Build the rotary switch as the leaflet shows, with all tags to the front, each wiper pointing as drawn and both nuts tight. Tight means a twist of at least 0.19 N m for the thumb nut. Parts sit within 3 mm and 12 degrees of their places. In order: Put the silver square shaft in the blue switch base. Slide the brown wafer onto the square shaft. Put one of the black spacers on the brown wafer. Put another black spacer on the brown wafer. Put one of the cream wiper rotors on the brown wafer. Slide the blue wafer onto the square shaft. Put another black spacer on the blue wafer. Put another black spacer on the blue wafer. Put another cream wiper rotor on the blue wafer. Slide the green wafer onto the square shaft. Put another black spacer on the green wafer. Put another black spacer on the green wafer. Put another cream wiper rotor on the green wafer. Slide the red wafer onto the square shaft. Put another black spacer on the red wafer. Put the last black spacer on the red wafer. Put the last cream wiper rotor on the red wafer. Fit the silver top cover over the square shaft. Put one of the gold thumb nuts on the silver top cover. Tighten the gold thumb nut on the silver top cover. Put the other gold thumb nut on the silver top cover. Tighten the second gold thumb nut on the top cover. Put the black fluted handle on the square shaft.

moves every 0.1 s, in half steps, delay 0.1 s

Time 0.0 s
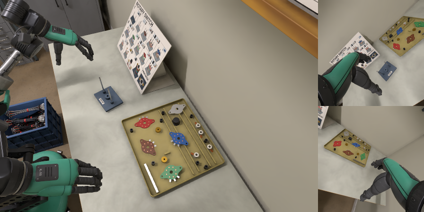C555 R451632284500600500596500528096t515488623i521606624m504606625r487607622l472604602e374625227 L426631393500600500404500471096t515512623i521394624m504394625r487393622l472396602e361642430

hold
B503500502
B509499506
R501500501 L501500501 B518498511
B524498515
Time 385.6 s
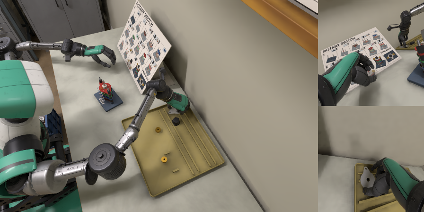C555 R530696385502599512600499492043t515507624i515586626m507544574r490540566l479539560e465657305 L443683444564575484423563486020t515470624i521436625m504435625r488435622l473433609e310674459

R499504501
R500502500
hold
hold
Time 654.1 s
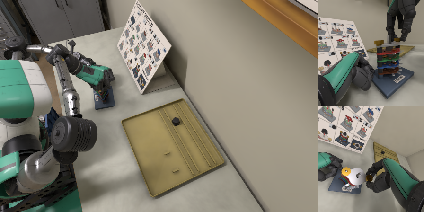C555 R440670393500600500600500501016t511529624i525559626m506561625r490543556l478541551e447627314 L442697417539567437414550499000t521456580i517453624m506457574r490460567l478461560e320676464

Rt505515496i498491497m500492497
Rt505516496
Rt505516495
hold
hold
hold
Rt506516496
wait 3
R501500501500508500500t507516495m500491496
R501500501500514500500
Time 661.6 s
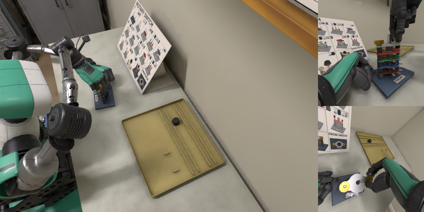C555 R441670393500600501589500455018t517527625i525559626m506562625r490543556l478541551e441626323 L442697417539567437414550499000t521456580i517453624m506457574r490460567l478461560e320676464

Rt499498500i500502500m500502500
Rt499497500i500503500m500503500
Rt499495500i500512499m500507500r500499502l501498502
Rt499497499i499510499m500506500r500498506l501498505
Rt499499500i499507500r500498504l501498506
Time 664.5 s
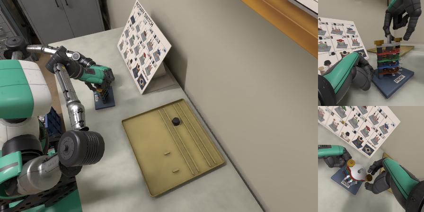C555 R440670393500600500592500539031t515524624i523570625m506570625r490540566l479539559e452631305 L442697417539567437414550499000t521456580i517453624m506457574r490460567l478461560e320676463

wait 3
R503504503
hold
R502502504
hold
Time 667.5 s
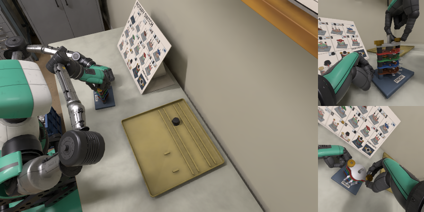C555 R440670393500600501593500538017t515529624i524561625m506562625r491541557l479541551e452631306 L442697417539567437414550499000t521456580i517453624m506457574r490460567l478461560e320676463

R503500503499520501500t501515495m500494497r499501499e486486514
R502502504499520501500t501516495i498492497r500502499
R501502501499518499500t502517495m500493497
R501502501500518500500t502511497i499495498m500495498
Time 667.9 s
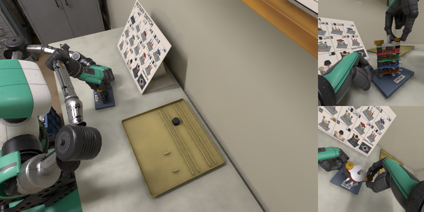C555 R440670393500600500597500525017t514530624i524561625m506563625r490543556l478542551e450629308 L442697417539567437414550499000t521456580i517453624m506457574r490460567l478461560e320676463

R501502501500520500500
R501502501500520500500t503513496i499494498m500494498
R501502501499520499500t504514496i498493498m500493497
R501502501499518501500t505516495m500492497
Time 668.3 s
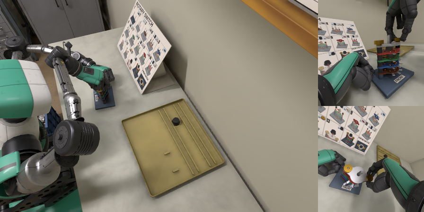C555 R440671393500600501599500511017t513530624i524561625m506563625r490543556l478542551e449628311 L442697417539567437414550499000t521456580i517453624m506457574r490460567l478461560e320676463

Ri498492498
R501502501500504500500
hold
hold
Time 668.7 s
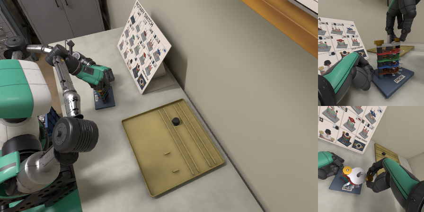C555 R440671393500600501600500505016t513531624i524560625m507563625r490543556l478542551e447627313 L442697417539567437414550499000t521456580i517453624m506457574r490460567l478461560e320676463

hold
hold
Rt507516495
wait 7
R503502500
Rt506519494i498491497m499490496
R504500501499506501500t506520493i498490496
R504500501499514501500m499489496 L501518501
R504500501500518500500
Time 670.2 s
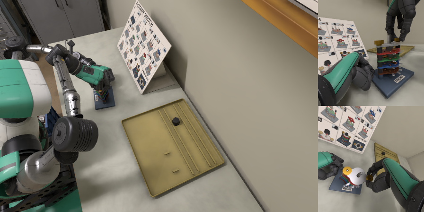C555 R440670393500600500600500502016t515531624i524559625m506563625r490543556l478542551e447627314 L442697417539567437414550499000t521456580i517453624m506457574r490460567l478461560e320676463

R503500500500518500500t506521493m500490496
R503502500500518500500
R503502500500520500500
R503502500500520500500
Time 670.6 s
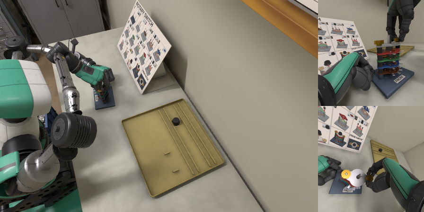C555 R440671393500600501599500490015t515531624i524559625m506562625r490543556l478542551e446627316 L442697417539567437414550499000t521456580i517453624m506457574r490460567l478461560e320676464

R503502500499518501500e488494510
R503502500499518501500
R501502501500516500500
R500502500500510500500
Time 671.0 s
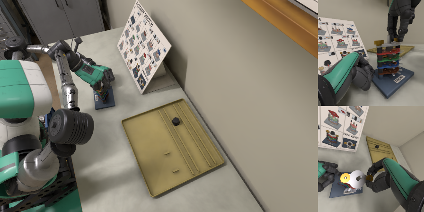C555 R440671393500600500597500477015t515531624i524559625m506563625r490543556l478542551e444626319 L442697417539567437414550499000t521456580i517453624m506457574r490460567l478461560e320676464

hold
R503502500499502501500 Li502511495
hold
hold
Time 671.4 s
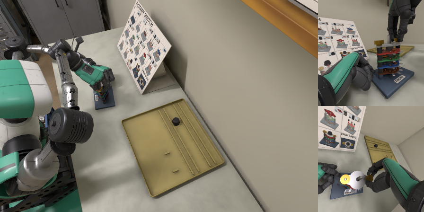C555 R440671393500600500597500474015t515531624i524559625m506563625r490543556l478542551e443626320 L442697417539567437414550499000t521456580i517453624m506457574r490460567l478461560e320676464

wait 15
R500502500500508500500
R500500500500514500500t507521492i498492497
R501500501499516501500
R501502501499516501500
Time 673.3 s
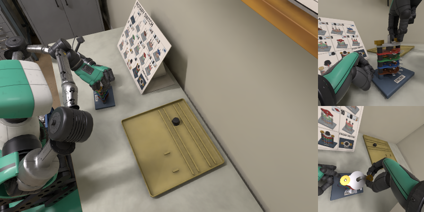C555 R440670393500600501595500470015t515531624i524560625m506563625r490543556l478542551e443626321 L442697417539567437414550499000t521456580i518453624m506457574r490460567l478461560e320676464

R501502501500516500500
R503502500500516500500
R503500500500516500500e489492509
R503500500500516500500e486490506
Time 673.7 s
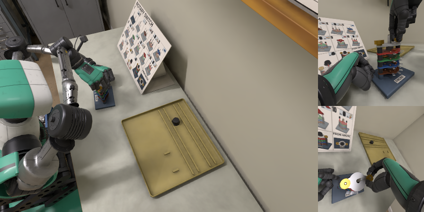C555 R440671393500600500591500460015t516531624i524560625m506563625r490543556l478542551e442626323 L442697417539567437414550499000t521456580i518453624m506457574r490460567l478461560e320676464

R503500500500512500500e489492503
hold
hold
hold
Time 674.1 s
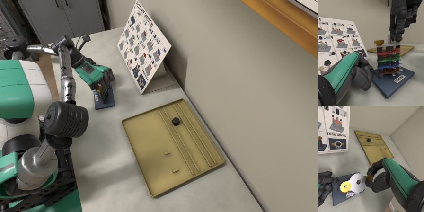C555 R440670393500600500588500453015t516531624i524560625m506563625r490543556l478542551e439624324 L442697417539567437414550499000t521456580i518453624m506457574r490460567l478461560e320676464

Rt504520493m499489495
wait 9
Rt504518494i498493498m500491496
Rt502507498i499497499m500496498
Rt500499500i500501500m500501500
Rt500499500i500501500
R500502500t500499500i500502500m500502500
Rt501499500i500502500m500502500
Rt500496500i500505500m500505500
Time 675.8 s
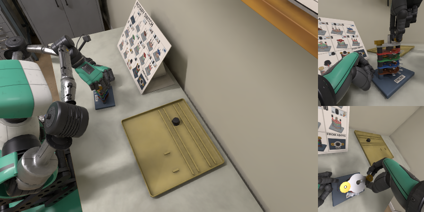C555 R440670393500600500588500452020t516529624i524562625m506565625r490543556l478542551e439624324 L442697417539567437414550499000t521456580i518453624m506457574r490460567l478461560e320676464

Rt500494500i500507500r500499502l500499501
Rt499496500r500498506l501498505
Rr500498504l500498504
Ri499501500m500501500r500498507l501498504
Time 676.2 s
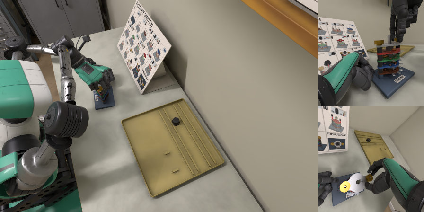C555 R440671393500600500588500452030t515524624i524569625m506569625r490542558l478541552e439624324 L442697417539567437414550499000t521456580i518453624m506457574r490460567l478461560e320676464

R503500503l500499505
Rr500499505
R501502501500496500500
R501502501500490500500
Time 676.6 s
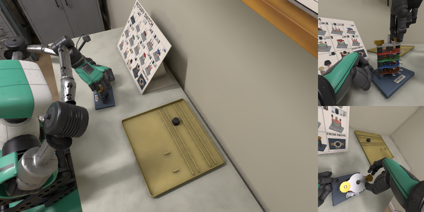C555 R440670393500600500588500452032t515524624i523570625m506570625r490540565l479539558e439624324 L442697417539567437414550499000t521456580i518453624m506457574r490460567l478461560e320676464

R501502501500482500500
R503502503499478501500
R503502503499472501500
R501500501500468500500
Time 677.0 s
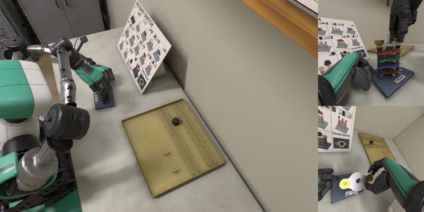C555 R440671393500600500594500465031t515524624i523570625m506570625r490540566l478539559e441625321 L442697417539567437414550499000t521456580i518453624m506457574r490460567l478461560e320676464

R501500501500466500500
R500502503500464500500
R500502503500464500500
R501502501500464500500e513502471
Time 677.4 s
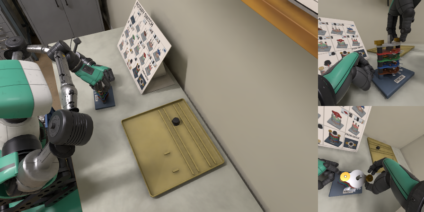C555 R440671393500600500599500486031t515524624i523570625m506570625r490540566l478539559e444625317 L442697417539567437414550499000t521456580i518453624m506457574r490460567l478461560e320676464

R501500501500466500500e512502470
R503500500500466500500e515506470
R503500500500466500500e519510471
R501502501500466500500e518512473
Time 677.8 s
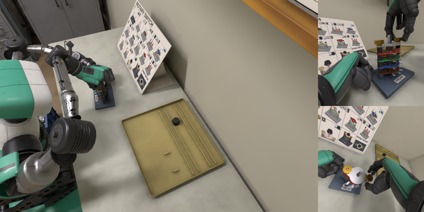C555 R440671393500600500599500511031t515524624i523570625m506570625r490540566l478539559e447626311 L442697417539567437414550499000t521456580i518453624m506457574r490460567l478461560e320676464

R500502503500464500500e518514473
R503502503499464501500e519516474 Li502511495
R503500503501468501500
R501500501501474501500
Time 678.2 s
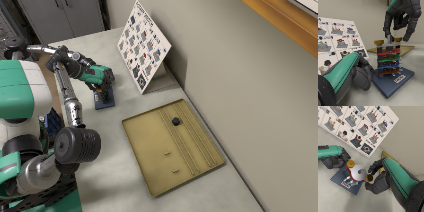C555 R440671393500600500593500536031t515524624i523570625m506570625r490540566l478539559e451629306 L442697417539567437414550499000t521456580i518453624m506457574r490460567l478461560e320676464

R501502501500480500500
R503500503500486500500
hold
R503502503499498501500
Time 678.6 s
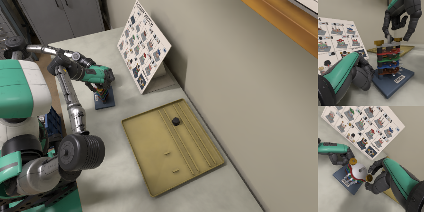C555 R440671393500600500587500550031t515524624i523570625m506570625r490540566l478539559e453631302 L442697417539567437414550499000t521456580i517453624m506457574r490460567l478461560e320676464

Li503512495
hold
R501500501500500500500
Rm500499500
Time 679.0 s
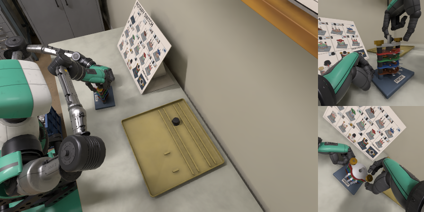C555 R440671393500600500586500551031t515524624i523570625m506570625r490540566l478539559e453632302 L442697417539567437414550499000t521456580i517454624m506457574r490460567l478461560e320676464

R500500503t500504500i500496500m500496500 L500518503i502511495
R500502503
R500502503i500496500m500496500 Li502510495
Rt500503500i500496500m500496500
Rt500503500i500496500m500496500
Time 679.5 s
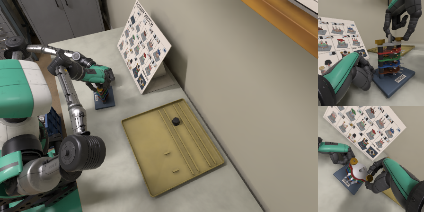C555 R440671393500600500586500551025t515527624i523566625m506566625r490540566l478539559e453631302 L442697417539567437414550499000t521456580i520454624m506457574r490460567l478461560e320676464

Rt500503500i500496500m500496500 L500518497i501512494
Rt500498500i500496500m501500500 Li500510495
Ri500496500m500501500 Li501511495
Rt500505499i500498499m500496498
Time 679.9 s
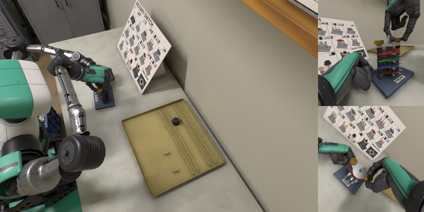C555 R440670393500600500586500551021t515528624i524562625m506564626r490540566l479539559e453631302 L442697417540567437414550499000t521456580i517453624m506457574r490460567l478461560e320676463

Rt501512497i499496498m500493497r500500497l501500498 L500520500
Rt500510498i499498499m500495498 L500518500i502512495
Rt500509498i499496499m500495498r500500497l501501497 Li503512494
Rt500511498i499495499m499494498r500500497l501500497 L501518501
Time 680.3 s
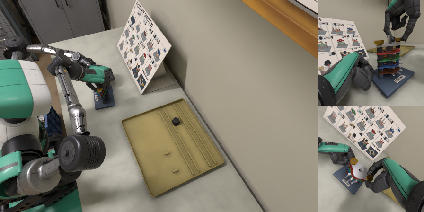C555 R440671393500600500586500551018t516529624i523561625m507563625r490540564l479539558e453631302 L442697417539567437414550499000t521456580i517453624m506457574r490460567l478461560e320676463

Rt500512497i499494498m500493498r500500497
Rr500500497l500500498 Li504513494
Rr500500497l500500498 Li503512495
Rt500512496l500500498
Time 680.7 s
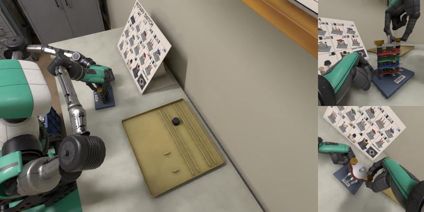C555 R440671393500600500586500551018t516529624i523561625m506563625r490540561l479539555e453631302 L442697417539567437414550499000t521456580i517454624m506457574r490460567l478461560e320676464

R501500501500506500500t500514496i499494498m499492497r500501497l500501498 Li504514494
R501500501500514500500l500501498 Li503512494
R500500503500518500500 Li502511495
R501500501500520500500r499501499l500501499
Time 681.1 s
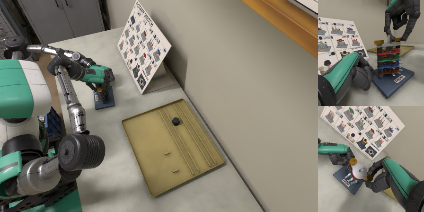C555 R440671393500600500588500547017t515530624i523561625m506563625r491540558l479540552e453631303 L442697417539567437414550499000t521456580i518454624m506457574r490460567l478461560e320676464

R501502501500520500500
R501502501500520500500t502514496r499502499
R501500501500518500500 Li500510495
R503500500499518501500t504515495i499494498m500491496l500501499e486488512 L500516497
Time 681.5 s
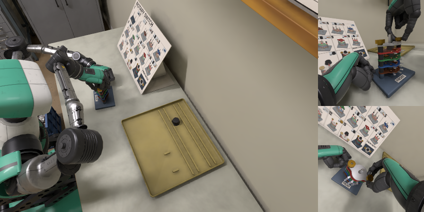C555 R440671393500600501595500533017t513530624i523560625m506563625r490542556l478541551e451629307 L442697417539567437414550499000t521456580i520454624m506457574r490460567l478461560e320676464

R503500500499514501500t505517495i499493498m500490496r500501499 L500518497
Rt506519494i499492497m500489495
Rt506520493m499488495 Li501513494
Li501512494
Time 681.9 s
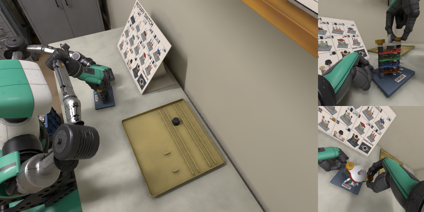C555 R440671393500600500597500525016t513530624i524560625m506563625r490543556l478542551e449628308 L442697417540567437414550499000t521456580i520453624m506457574r490460567l478461560e320676463

hold
hold
hold
L500520500i502511495
L500518500
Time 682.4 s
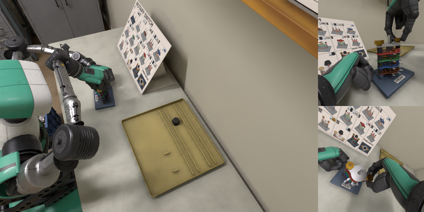C555 R440671393500600500597500526015t514531623i524560624m506563625r490543555l478542550e449628308 L442697417540566437414551499000t521456580i517454624m506457574r490460567l478461560e320676463

hold
Li501512494
Rt506520493 Li500513494
L500518497
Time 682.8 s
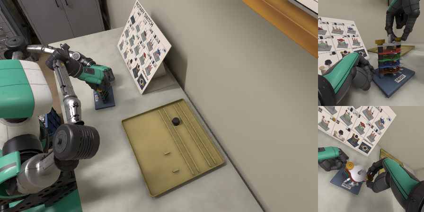C555 R440671393500600500597500526015t514531623i524560624m505562625r490543555l478542550e449628308 L442697417539567437414550499000t521456580i518454624m506457574r490460567l478461560e320676464

Li504514494
Li502511495
L501518501
R503500500500506500500 Li503511495
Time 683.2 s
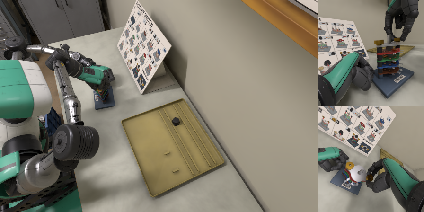C555 R440671393500600500597500526015t514531623i524560624m506562625r490543555l478542550e449628308 L442697417539567437414550499000t521456580i518455623m506457574r490460567l478461560e320676463

R503500500500512500500 Li502512494
R503500500500518500500 Li501509496
R503500500500520500500 Li501508496
R503500500500520500500 Li501508496
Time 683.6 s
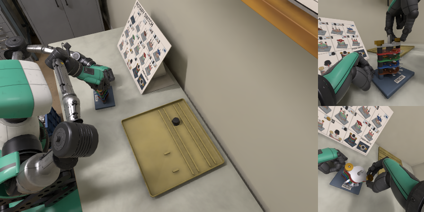C555 R440671393500600501599500517015t514531623i524560624m506563625r490543555l478542550e448627309 L442697417539567437414550499000t521456580i518455624m506457574r490460567l478461560e320676464

R503500500497520500500t507520493m500488494 Li501508496
R503500500497520500500 Li501508496
R503500500500518500500
R503500500500514500500
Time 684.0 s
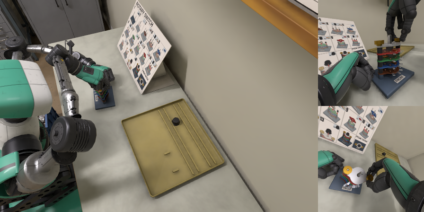C555 R440671393500600500600500503015t514531623i524559624m506563625r490543555l478542550e446626313 L442697417539567437414550499000t521456580i517454624m506457574r490460567l478461560e320676464

Li501508496
hold
Rt508520493m499487494
hold
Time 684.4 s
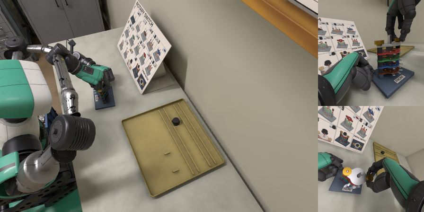C555 R440671393500600500600500500015t514531623i524559624m506563625r490543555l478542550e446626314 L442697417539567437414550499000t521456580i517454624m506457574r490460567l478461560e320676464

hold
Li501509496
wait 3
Li502510496
hold
Li502511495
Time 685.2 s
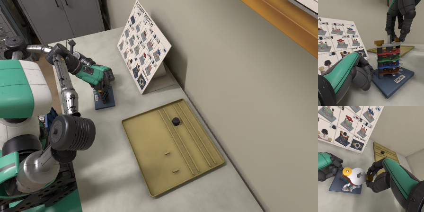C555 R440671393500600500600500500015t515531623i524559624m506563625r490543555l478542550e446626314 L442697417539567437414550499000t521456580i518454624m506457574r490460567l478461560e320676464

Li502511494
Rt508520493i497493498 Li501512494
Rt509525491i497490497m500484493 Li502512494
R501500501t508526490i497489496 L500520500i504513494
